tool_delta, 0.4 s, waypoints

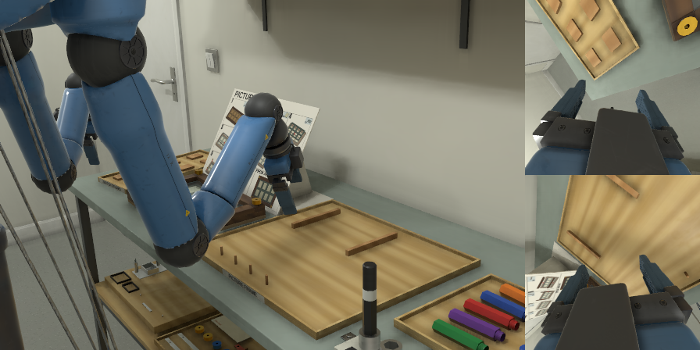R 41 478 1308, 24 91 33, -18 37 -91, 94. L -504 480 1767, 1 92 39, -14 39 -91, 94. Base. Camera 1470, -2 31 95, 100 5 0

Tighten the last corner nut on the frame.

done
